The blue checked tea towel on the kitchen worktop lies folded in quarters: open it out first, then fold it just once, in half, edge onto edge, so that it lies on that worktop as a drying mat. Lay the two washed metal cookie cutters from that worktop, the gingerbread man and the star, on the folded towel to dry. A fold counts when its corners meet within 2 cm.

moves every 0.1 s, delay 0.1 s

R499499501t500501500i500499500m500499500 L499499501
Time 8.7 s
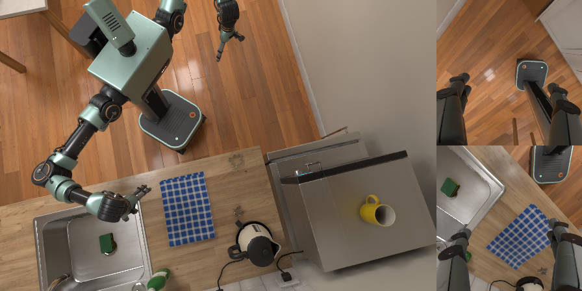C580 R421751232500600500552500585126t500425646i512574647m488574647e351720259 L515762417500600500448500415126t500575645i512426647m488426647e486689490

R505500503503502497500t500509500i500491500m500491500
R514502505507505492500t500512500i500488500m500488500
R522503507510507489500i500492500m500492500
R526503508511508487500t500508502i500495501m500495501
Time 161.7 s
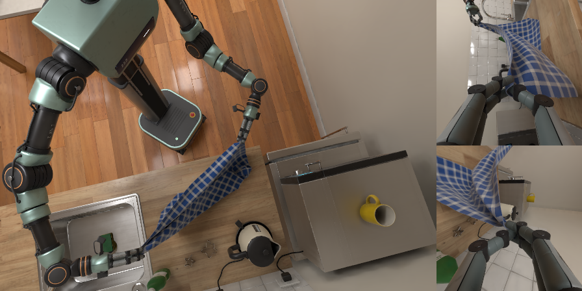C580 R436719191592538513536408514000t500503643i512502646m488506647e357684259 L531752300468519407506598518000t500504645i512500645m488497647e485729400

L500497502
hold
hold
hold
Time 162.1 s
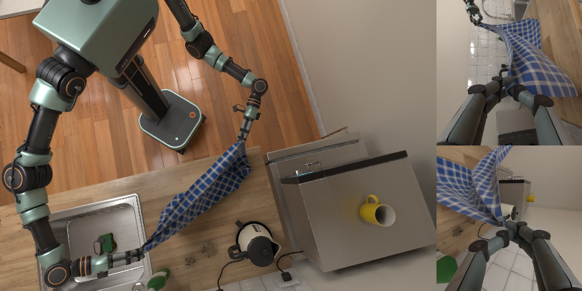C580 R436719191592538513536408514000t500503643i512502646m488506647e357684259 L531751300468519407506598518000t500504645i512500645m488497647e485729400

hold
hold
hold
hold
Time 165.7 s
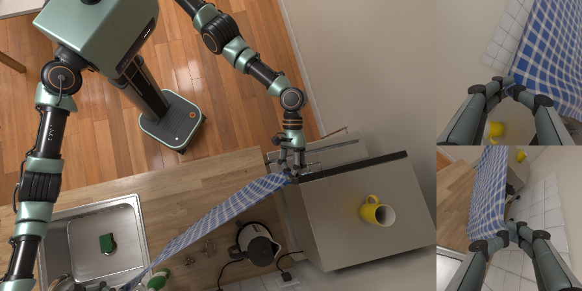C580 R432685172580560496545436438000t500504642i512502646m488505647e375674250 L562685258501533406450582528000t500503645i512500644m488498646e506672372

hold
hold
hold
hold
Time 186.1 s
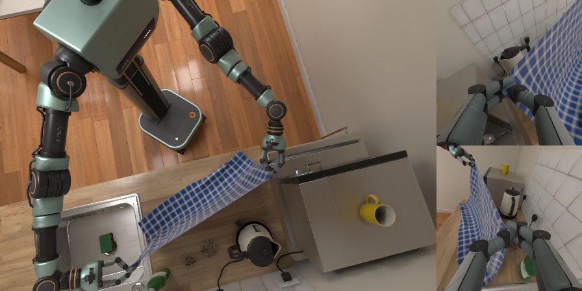C580 R428722178592539506516476404000t500505641i512503647m488505647e371688254 L556726263499541409412542520000t500503644i512501644m488498646e502691374

hold
L499497504
R499498504
hold
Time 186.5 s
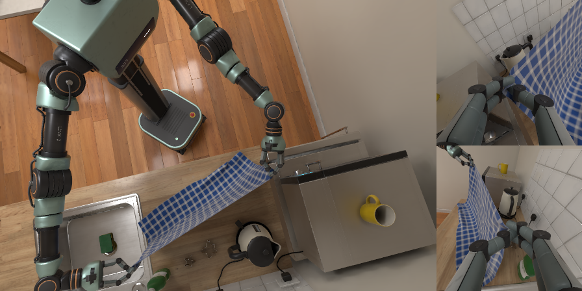C580 R428722178592539505516475404000t500505641i512503647m488505647e373687254 L557727263501541409412543519000t500503644i512501644m488499646e502691374

hold
hold
hold
hold
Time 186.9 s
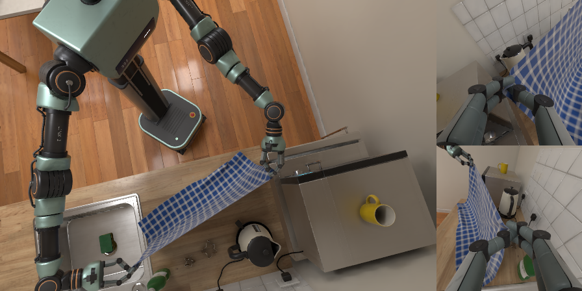C580 R428722177592539505516475404000t500505641i512503647m488505647e373688254 L557727263501541409412543519000t500503644i512501644m488499646e502691374

hold
hold
R498497504
hold
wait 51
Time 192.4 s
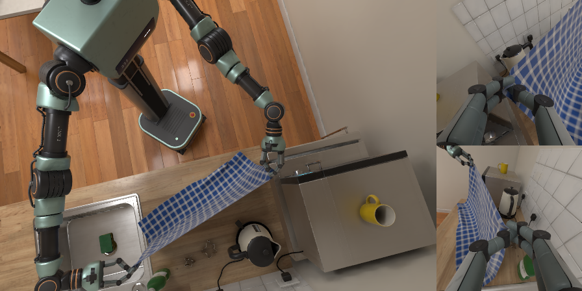C580 R428722178592539505516475404000t500505641i512503647m488505647e373688254 L557727263501541409412543519000t500503644i512501644m488499646e502691374

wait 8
R497491506503501498500 L498490506499503499500
R495485508506502496500 L497483508498505498500
R494480510507502495500 L496479510497507498500
R493479511508502495500 L495478511496508499500
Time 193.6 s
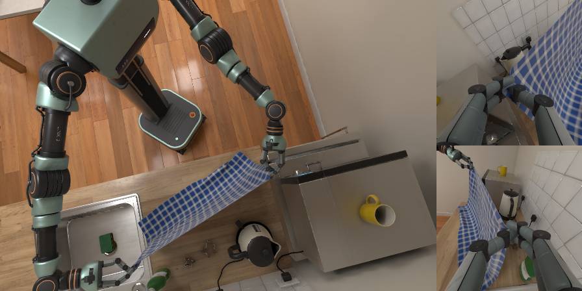C580 R428720178593536506514479403000t500505641i512503647m488505647e370688255 L556724263498540408413544521000t500503644i512501644m488498646e502692375

R494478512508501495500 L496476512496508498500
R494479512508500496500 L496476512497507498500
R495479511508500496500 L496478511497507498500
R495481510507500496500 L496481510497506499500
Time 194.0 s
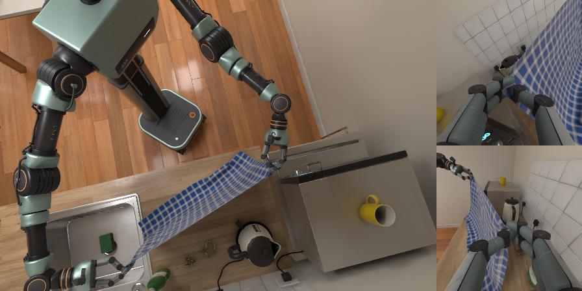C580 R426712181595530508512489401000t500505641i512503647m488504647e362685256 L555715266489536407417548528000t500503644i512501644m488498646e503693376

R497487508505500497500 L497487508498504499500
R498493506
L499497504
hold
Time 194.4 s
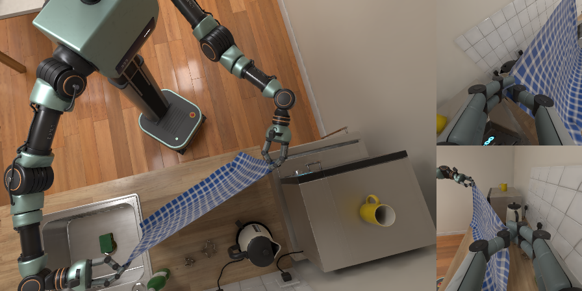C580 R425707183596526510511495401000t500505641i512503647m488504647e359683257 L554711268485534407419550531000t500503644i512501644m488498647e504693377

L499498503
hold
hold
hold
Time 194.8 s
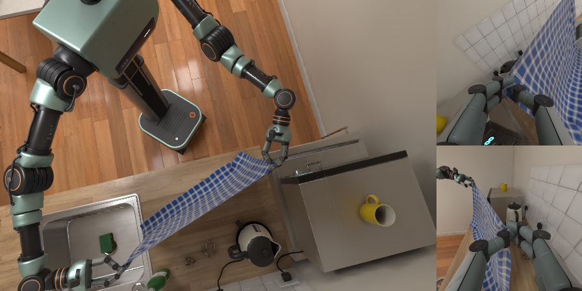C580 R425707183596526510511495401000t500505641i512503647m488504647e359682257 L554710268485534407419550531000t500503644i512501644m488498647e504693377

hold
hold
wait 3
R498498504 L499497504
R496497507500499501500 L495494509500502501500
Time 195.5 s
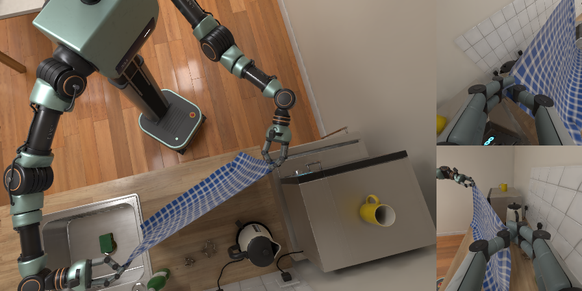C580 R425707183596526510511496401000t500505641i512503647m488504647e359682257 L554710268484534407419549531000t500503644i512501644m488498647e504693377

R495495509500497501500 L491490516500505501500
R494493512500496502500 L487484523500507502500
R494493514501496502500 L485481527500508502500
R493493515501495502500 L484480528500508502500
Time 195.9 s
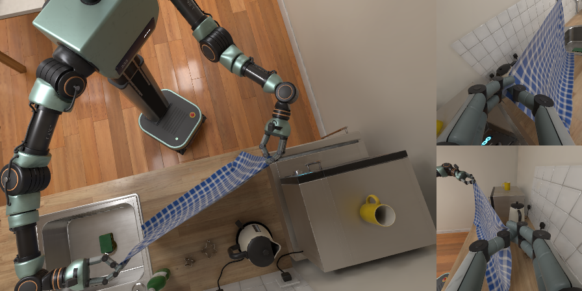C580 R423706186595528514515496401000t500505641i512503647m488504647e358681257 L550706274477534409420547537000t500503644i512501644m488498647e503698379

R493493514501495501500 L484480528501508502500
R493493514501495501500 L486482524501507502500
R494493513501495502500 L489486518500505502500
R496495510 L493492512
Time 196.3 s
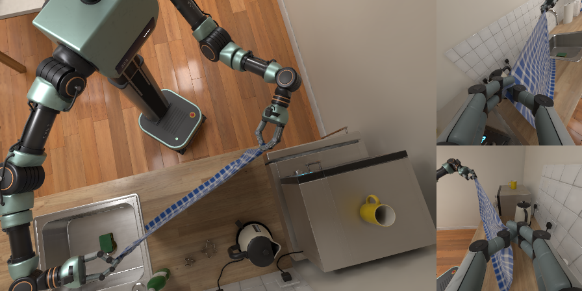C580 R421704190593530520522498403000t500505641i512503647m488504647e356677257 L544699284468534412423545545000t500502644i512501644m488498647e502703382

L497496506500502501500
hold
hold
hold
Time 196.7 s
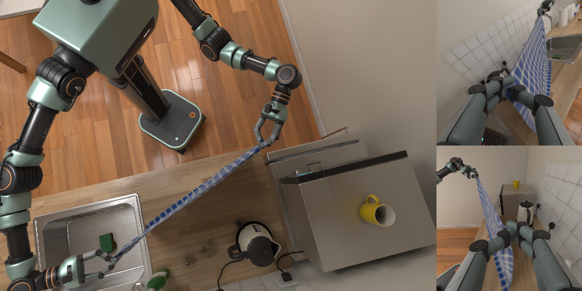C580 R420703191592531522524498403000t500505641i512503647m488504647e355676257 L543698285466534412424544547000t500502644i512501644m488498647e503703383

hold
L499498504
hold
hold
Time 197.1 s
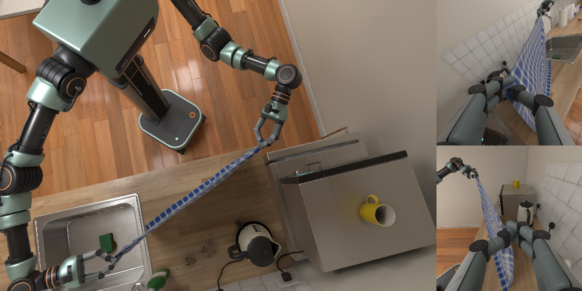C580 R420703191593531522524498403000t500505641i512503647m488504647e355676257 L542698286466534412424544547000t500502644i512501644m488498647e503703383

hold
hold
hold
hold
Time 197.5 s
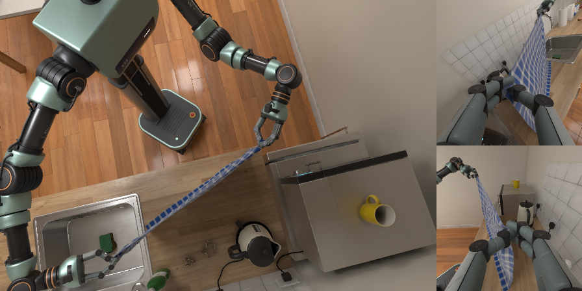C580 R420703191592531522524498403000t500505641i512503647m488504647e355676257 L542698286465534412424544547000t500502644i512501644m488498647e503704383

L500498503
hold
hold
hold
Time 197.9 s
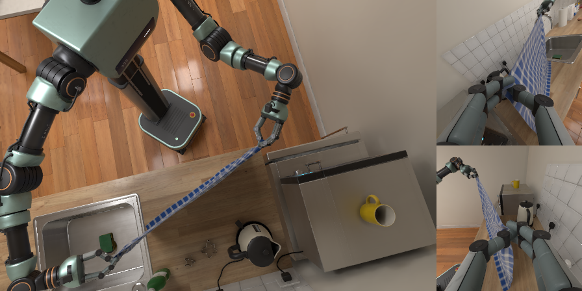C580 R420703191593531522524498403000t500505641i512503647m488504647e355676257 L543698286465534412424544547000t500502644i512501644m488498647e503704383

hold
hold
hold
hold
hold
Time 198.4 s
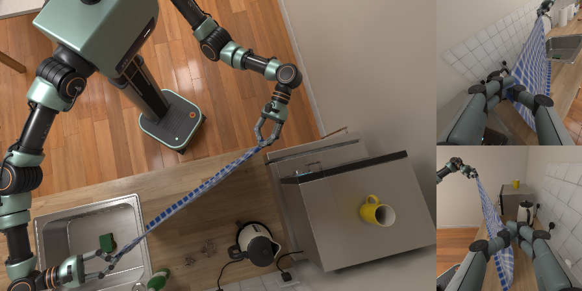C580 R420703191592531522524498403000t500505641i512503647m488504647e355676257 L543698286465534412424544547000t500502644i512501644m488498647e503703383

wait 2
R496491505499498501500 L497496504501503502500
R494484506499497503500 L494493507502505504500
R494480509499495504500 L493491510503507505500
R493480512499494505500 L492492513504508505500
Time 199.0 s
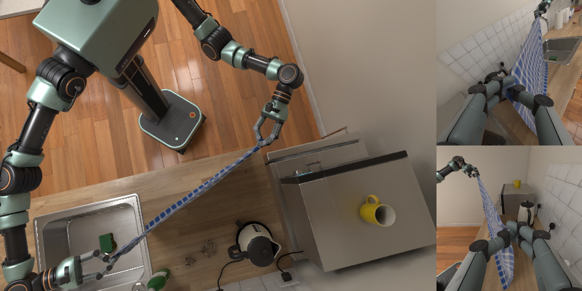C580 R419700191591533524526498404000t500505641i512503647m488504647e355674257 L541696287461534414424541551000t500502644i512501644m488498647e504702383

R492480514499493505500 L492492514504508505500
R490483516500493504500 L491494515503508505500
R489485518500492504500 L491495515503508505500
R488486519501492504500 L491496515503507505500
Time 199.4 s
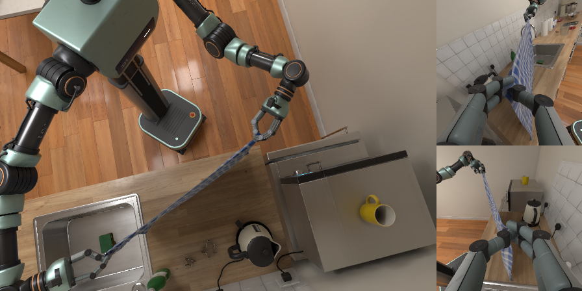C580 R416693195587539532535499406000t500505641i512503647m488504647e355670256 L538694291450535421428533561000t500502644i512501644m488498647e507698383

R488488520501491504500 L491497515503507505500
R488490520502491503500e499489500 L491497515502507504500e503496500
R489491519502492503500e498490500 L491497514502506503500
R490492517502493503500e500494500 L492497513502505503500
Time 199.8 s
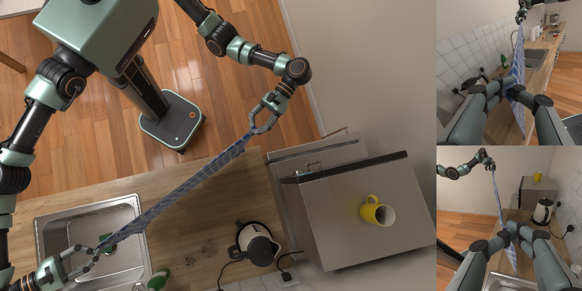C580 R412689202580543543546502411000t500505641i512503647m488504647e354664256 L534693297440535428432526569000t500502644i512501644m488498647e508697384

R493494513501495502500e501499499 L495498509
L498499505
hold
hold
